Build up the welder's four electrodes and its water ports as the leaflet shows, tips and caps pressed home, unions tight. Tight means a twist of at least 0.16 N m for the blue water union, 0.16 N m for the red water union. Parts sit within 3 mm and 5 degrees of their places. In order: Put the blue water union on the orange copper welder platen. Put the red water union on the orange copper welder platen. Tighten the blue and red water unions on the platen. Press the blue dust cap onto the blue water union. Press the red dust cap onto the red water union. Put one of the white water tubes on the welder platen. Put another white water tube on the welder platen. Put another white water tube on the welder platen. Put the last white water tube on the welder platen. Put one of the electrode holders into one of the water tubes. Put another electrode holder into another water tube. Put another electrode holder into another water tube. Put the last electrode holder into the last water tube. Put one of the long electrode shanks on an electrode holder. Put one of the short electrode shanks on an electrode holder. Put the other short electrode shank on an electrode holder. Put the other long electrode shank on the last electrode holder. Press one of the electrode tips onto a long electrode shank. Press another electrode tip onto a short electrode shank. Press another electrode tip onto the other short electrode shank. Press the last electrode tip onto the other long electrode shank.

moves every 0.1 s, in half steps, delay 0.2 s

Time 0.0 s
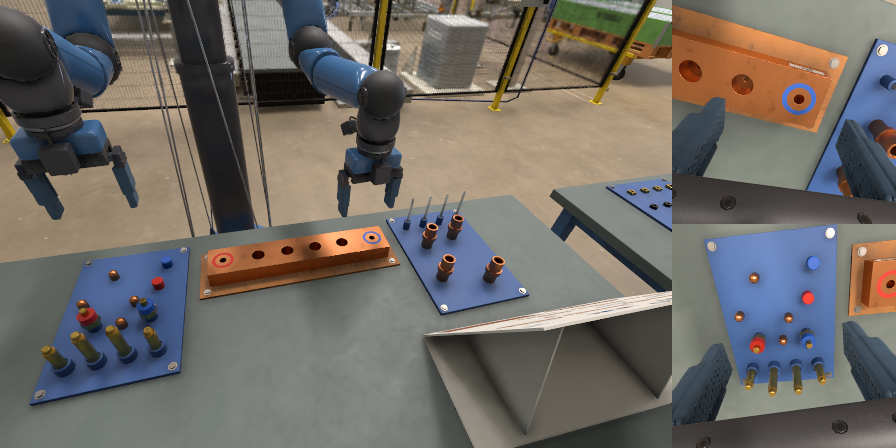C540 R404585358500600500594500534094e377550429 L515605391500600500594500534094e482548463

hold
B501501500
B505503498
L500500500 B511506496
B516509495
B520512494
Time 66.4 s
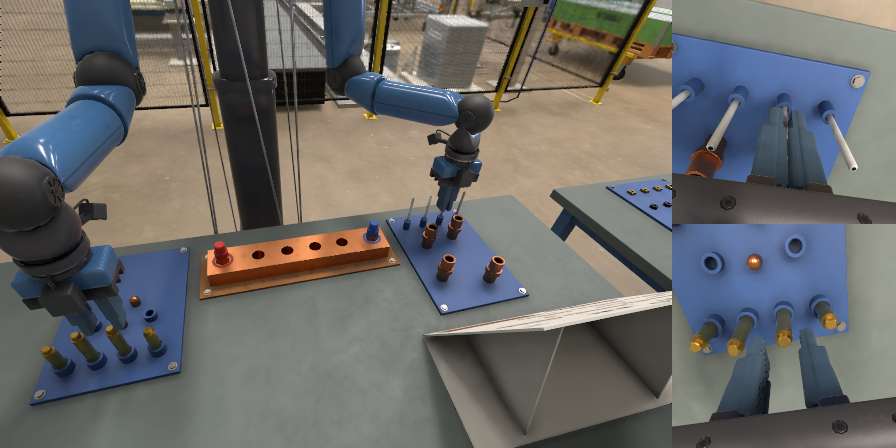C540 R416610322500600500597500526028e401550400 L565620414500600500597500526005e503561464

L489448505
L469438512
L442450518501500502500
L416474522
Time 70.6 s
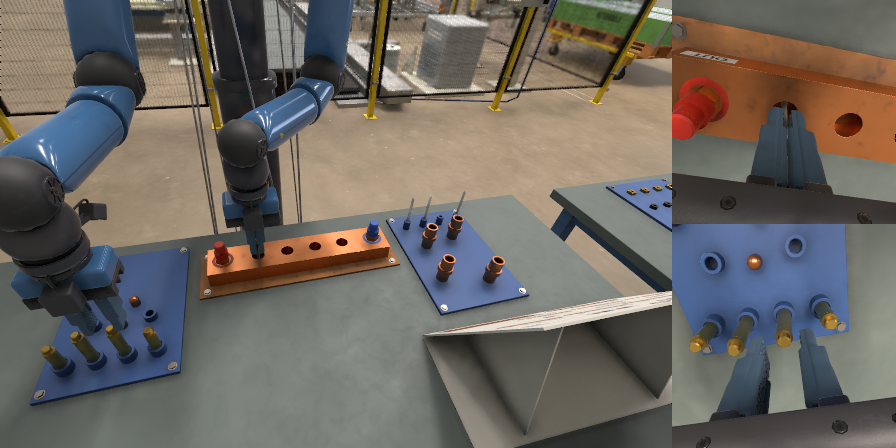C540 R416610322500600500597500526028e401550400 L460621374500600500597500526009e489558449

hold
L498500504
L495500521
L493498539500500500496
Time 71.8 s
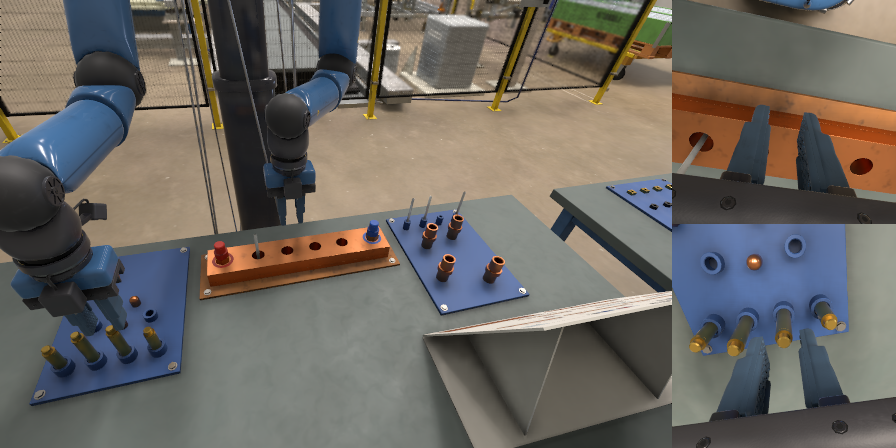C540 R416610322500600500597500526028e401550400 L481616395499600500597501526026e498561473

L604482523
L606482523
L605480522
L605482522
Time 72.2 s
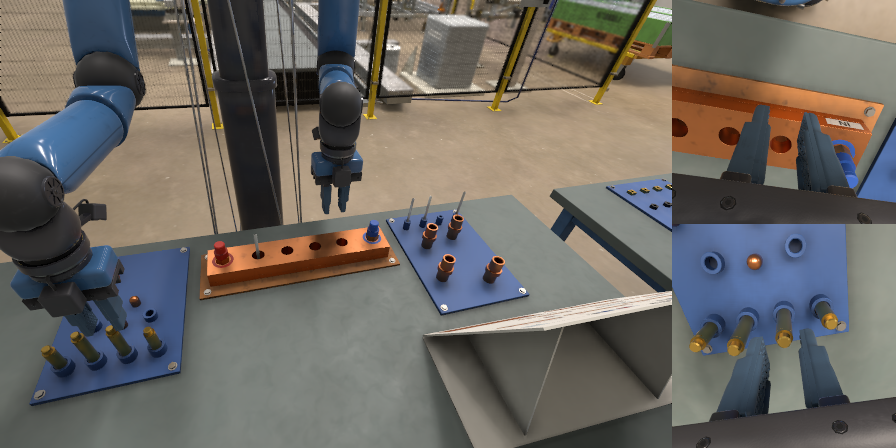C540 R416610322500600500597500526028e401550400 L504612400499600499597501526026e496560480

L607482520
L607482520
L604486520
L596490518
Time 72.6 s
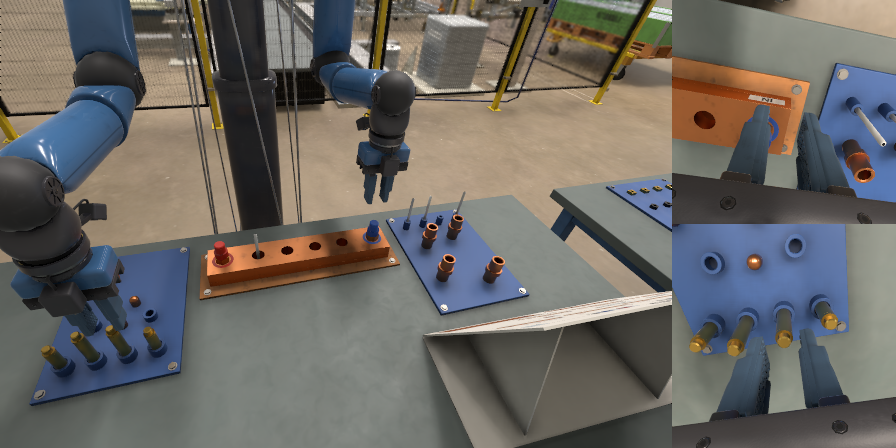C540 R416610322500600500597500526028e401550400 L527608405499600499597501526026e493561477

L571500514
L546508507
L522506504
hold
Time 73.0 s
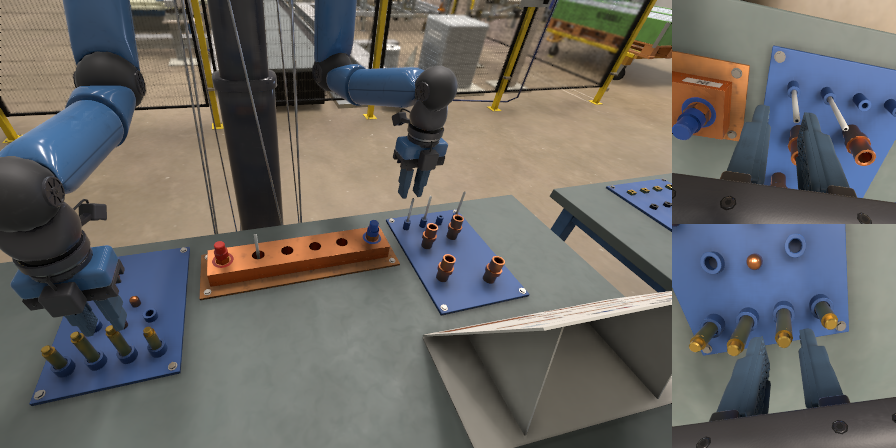C540 R416610322500600500597500526028e401550400 L543608408499600499597501526026e495561471

L500500500502500499500
hold
L500502500
L500514500
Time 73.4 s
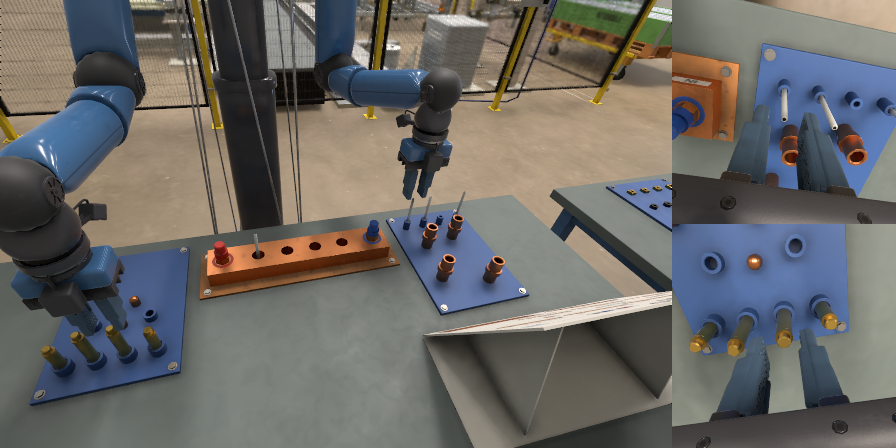C540 R416610322500600500597500526028e401550400 L544608408500600500597500526026e496561471

L500528500
L500540500
L500548500
L500540500
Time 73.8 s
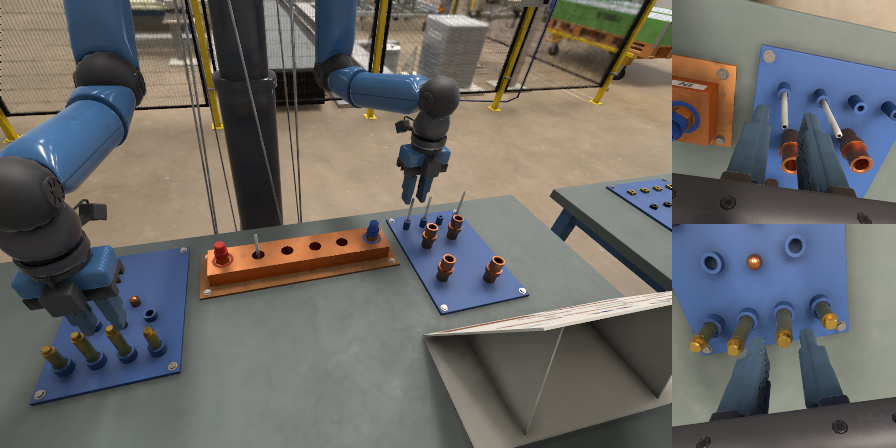C540 R416610322500600500597500526028e401550400 L544614408500600500597500526026e495561471

L500526500
L500512500
hold
hold
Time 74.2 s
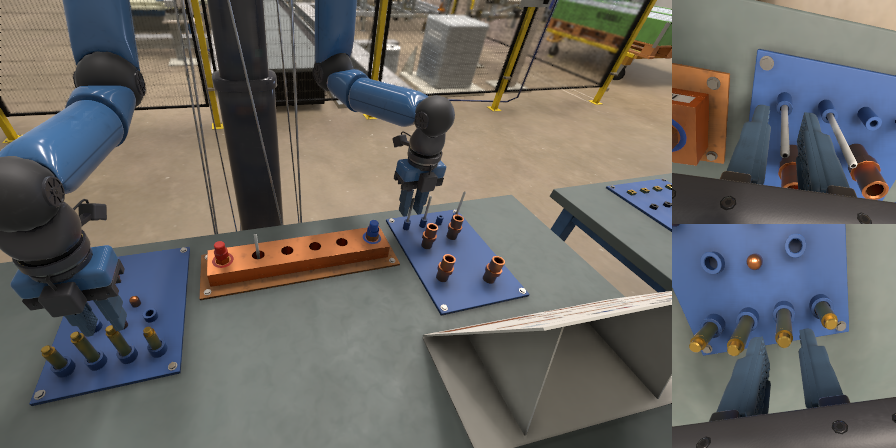C540 R416610322500600500597500526028e401550400 L544620408500600500597500526026e495561472

L500500503500500500474
hold
L500500500
hold
hold
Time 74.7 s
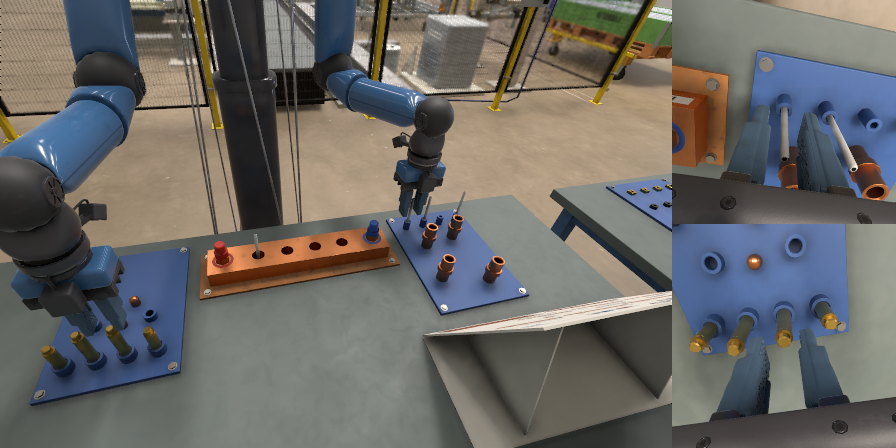C540 R416610322500600500597500526028e401550400 L544620408500600500597500526018e495561472

hold
hold
hold
L500476500
L500454500
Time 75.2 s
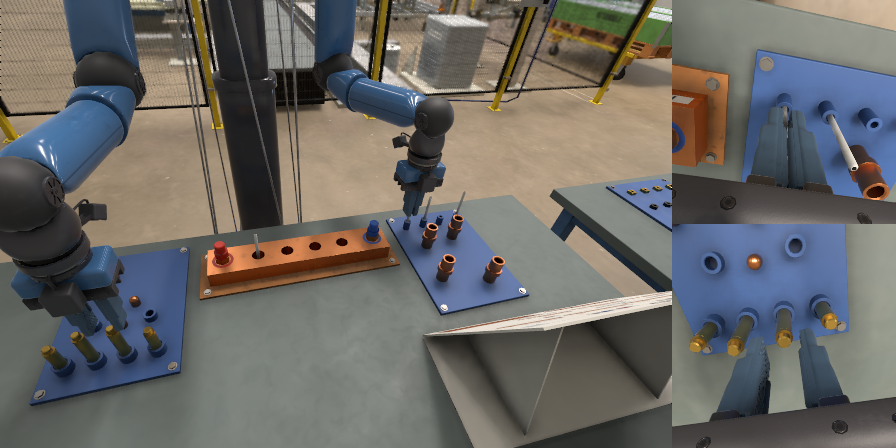C540 R416610322500600500597500526028e401550400 L544620408500600500597500526005e495561472

L496444498
L487444495
L457462481500500500500
L427484468
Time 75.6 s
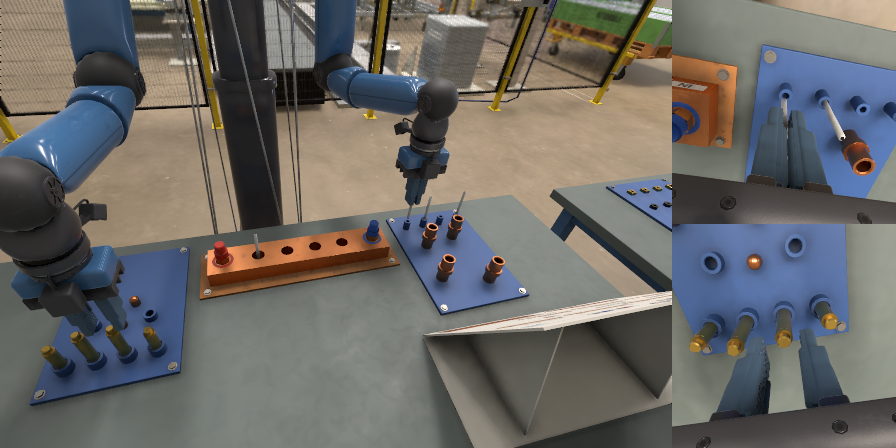C540 R416610322500600500597500526028e401550400 L542609408500600500596500526005e495561471

L409500461
L403506458
L399508456
L399506456
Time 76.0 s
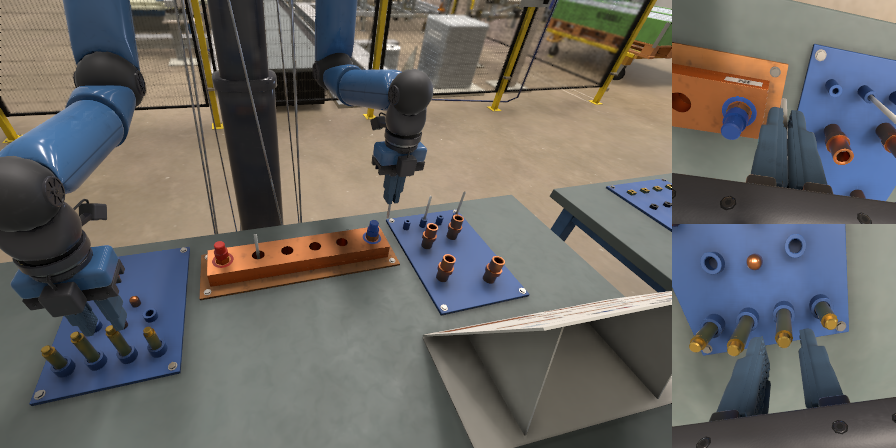C540 R416610322500600500597500526028e401550400 L524607399501600500597499526005e496561473

L401506457
L400508455
L399508456
L399506456
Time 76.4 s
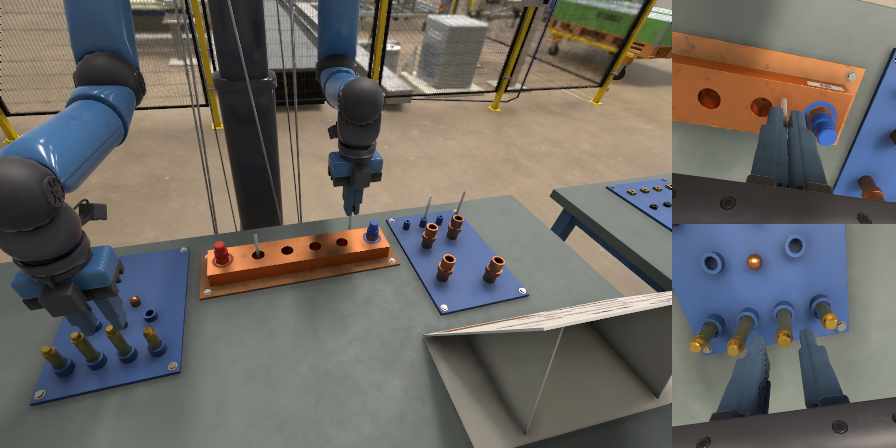C540 R416610322500600500597500526028e401550400 L502609390501600500597499526005e497561469

L403506456
L411506460
L431504470
L455504480
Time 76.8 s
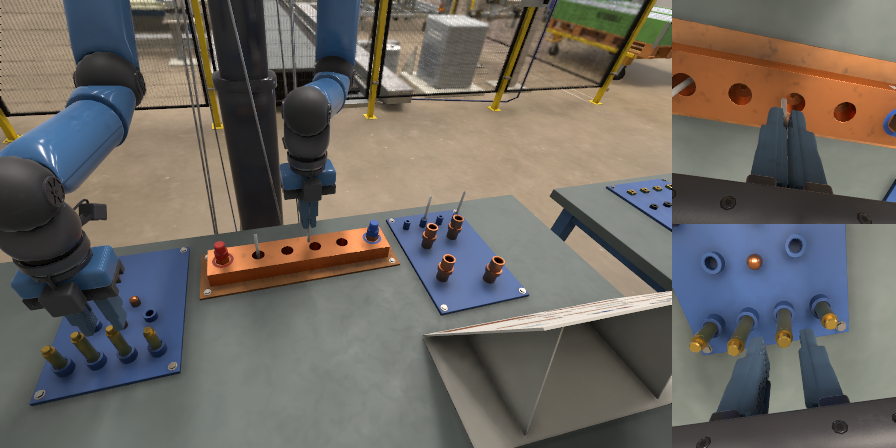C540 R416610322500600500597500526028e401550400 L481610380501600500597499526005e495560458

L479502490
hold
hold
hold
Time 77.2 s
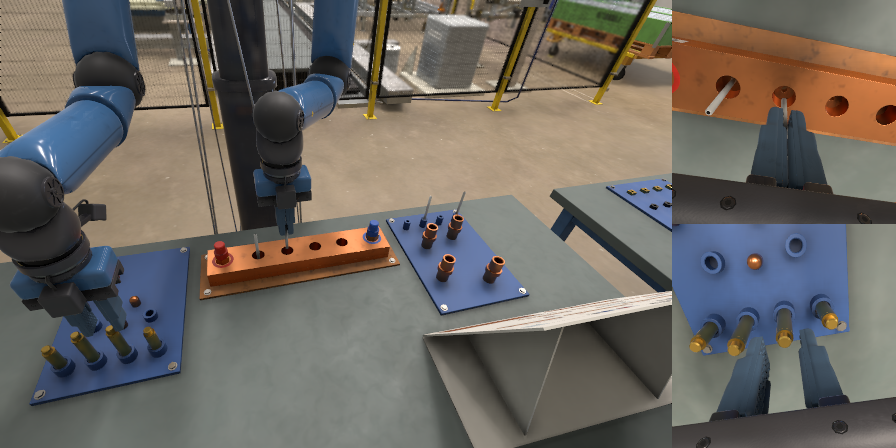C540 R416610322500600500597500526028e401550400 L474611378500600500597500526005e494560455

hold
L500512500
L498524501
L500530503
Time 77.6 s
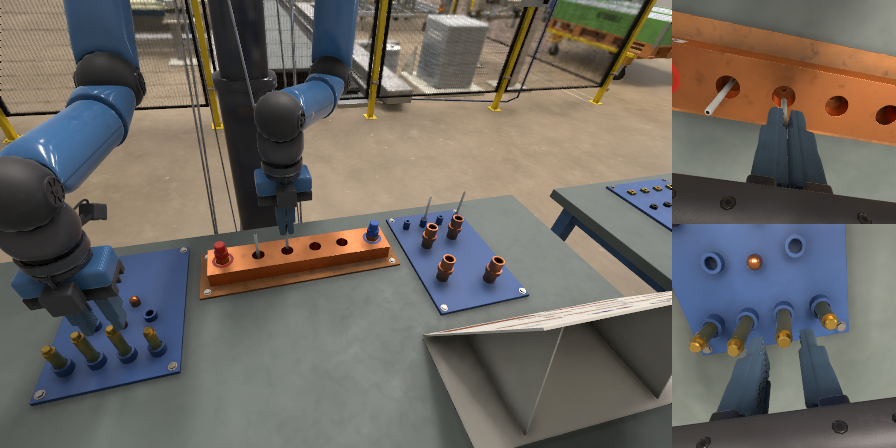C540 R416610322500600500597500526028e401550400 L474612378500600500597500526005e494560455

L500530500
L500526500
L500518500
L500514500
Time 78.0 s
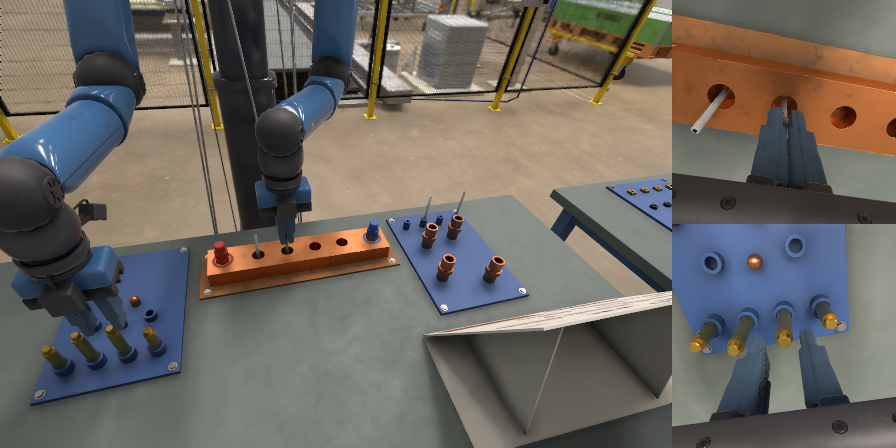C540 R416610322500600500597500526028e401550400 L474618378500600500597500526005e494560455

L501514502
hold
hold
L500502500500500500525
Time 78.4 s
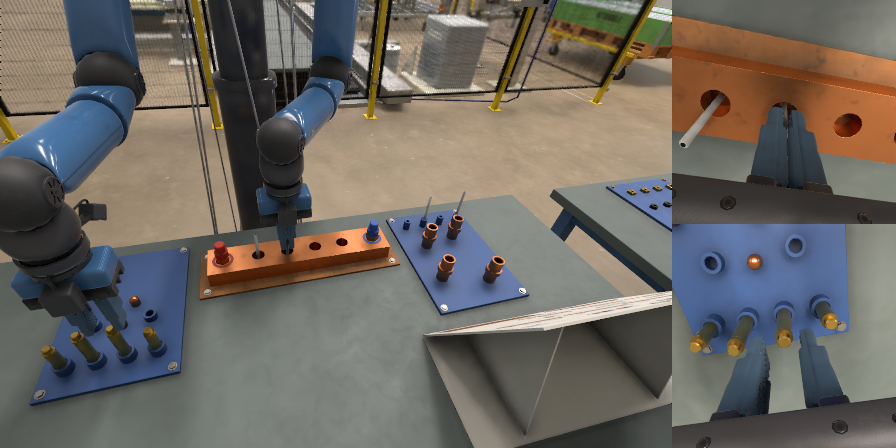C540 R416610322500600500597500526028e401550400 L474621378500600500597500526005e494560456

hold
hold
hold
hold
hold
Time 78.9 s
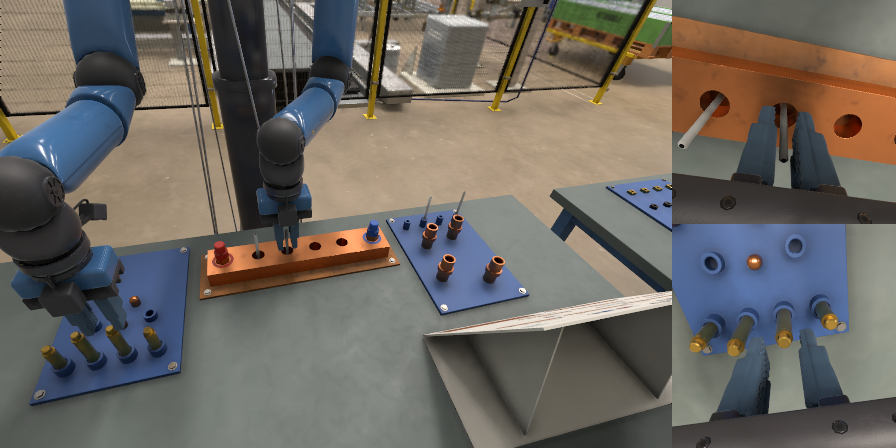C540 R416610322500600500597500526028e401550400 L475621378500600500597500526030e494560456

L500496503
L496482512
L493468525
L497460534
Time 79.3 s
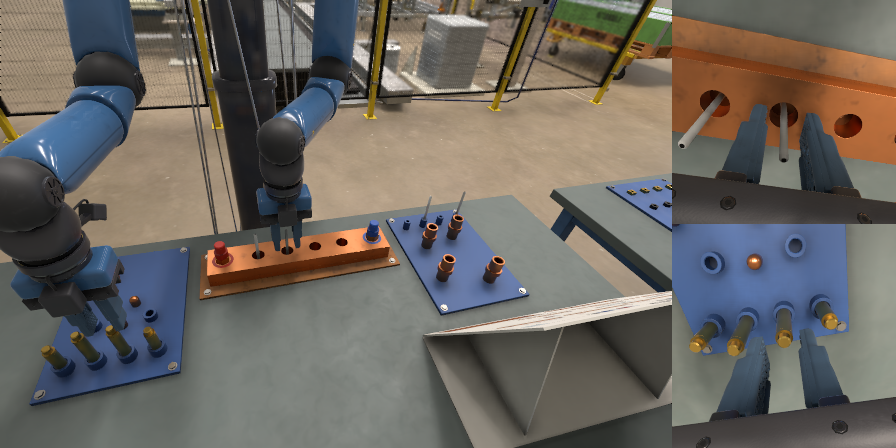C540 R416610322500600500597500526028e401550400 L474620379500600500597500526030e494560457

L509460538500500500496
L540470536
L572484533
L592492533
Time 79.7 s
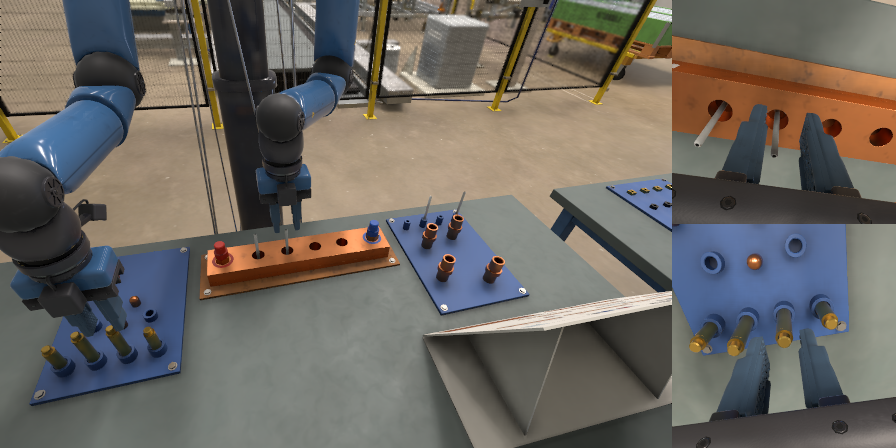C540 R416610322500600500597500526028e401550400 L476612386500600500597500526030e496561464

L599496533
L603496533
L602496531
L601496532
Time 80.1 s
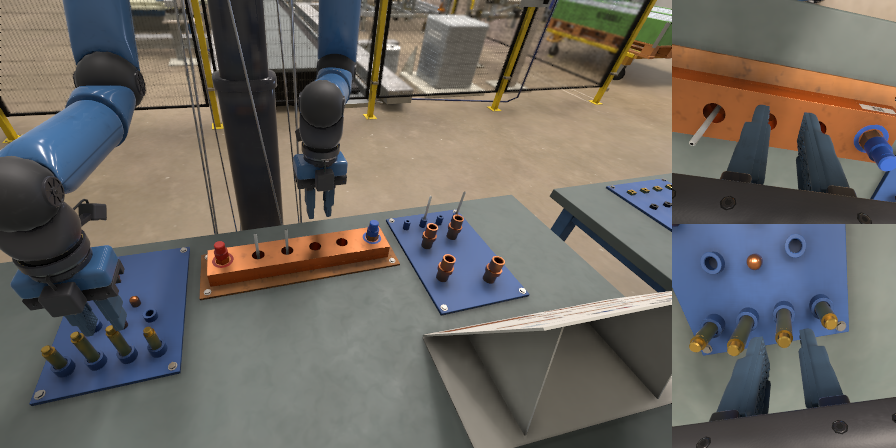C540 R416610322500600500597500526028e401550400 L496610393499600500597501526026e497561473

L602498534
L602496531
L602496531
L605496532
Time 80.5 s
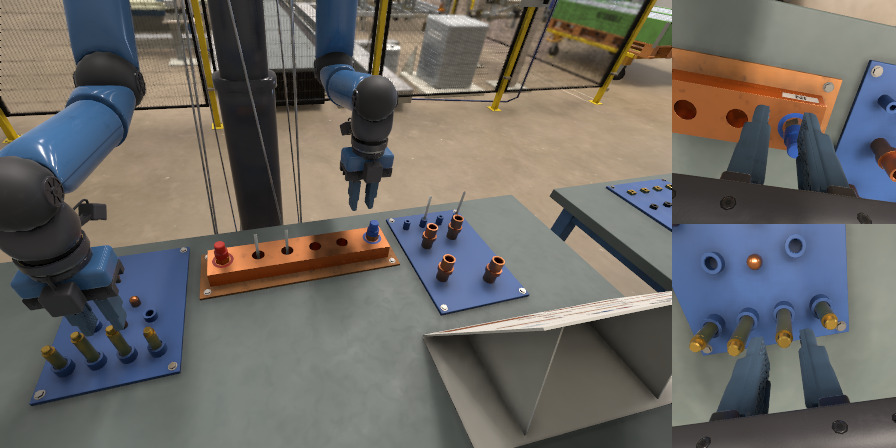C540 R416610322500600500597500526028e401550400 L518609400499600500597501526026e495561476

L604496530
L599496531
L591498529
L570498520
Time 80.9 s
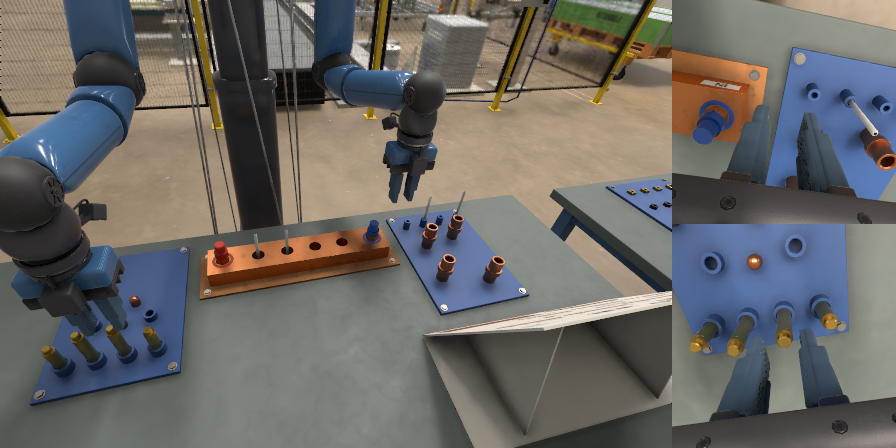C540 R416610322500600500597500526028e401550400 L541608407499600499597501526026e496561471

L546498514
L523498508
hold
hold
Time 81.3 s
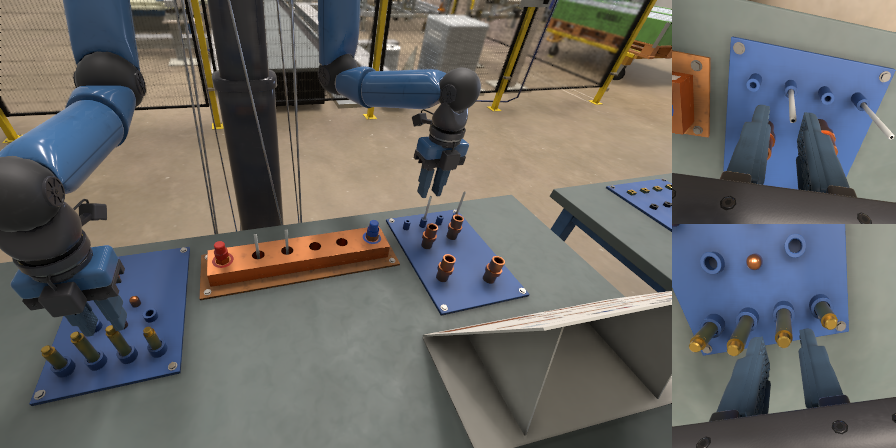C540 R416610322500600500597500526028e401550400 L554608411499600500597501526026e499561468

hold
L502514499
L502530499
L500542500
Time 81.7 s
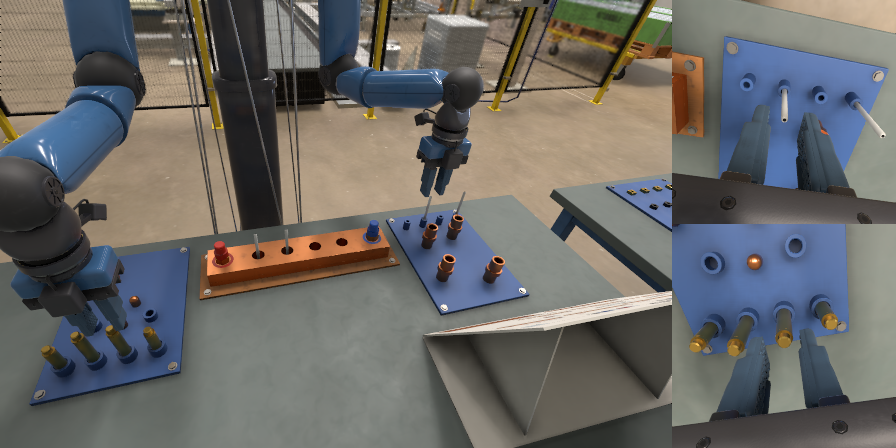C540 R416610322500600500597500526028e401550400 L555608411500600500597500526026e499561467

L500548500
L500540500
L500526500
L498514501
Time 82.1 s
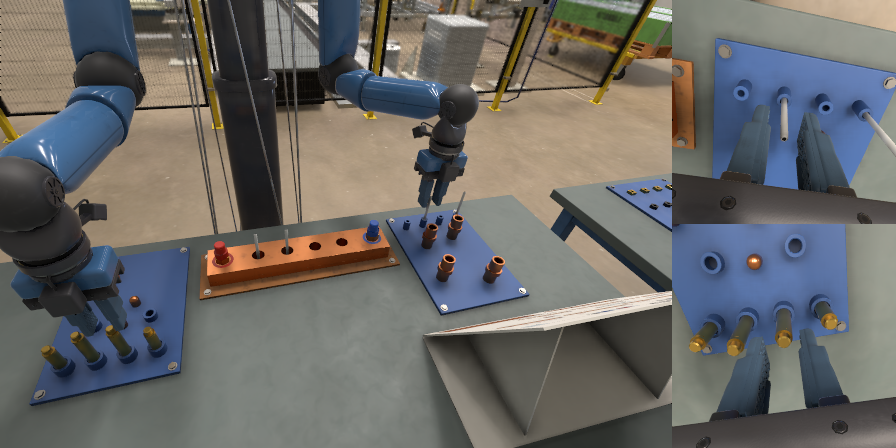C540 R416610322500600500597500526028e401550400 L555618411500600500597500526026e498561468

hold
hold
L500498500500500500474
hold
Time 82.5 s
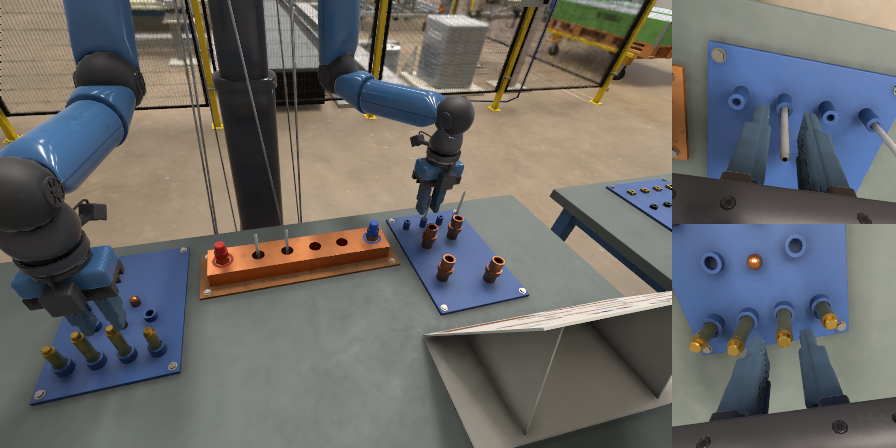C540 R416610322500600500597500526028e401550400 L555620411500600500597500526026e498561468

hold
hold
hold
hold
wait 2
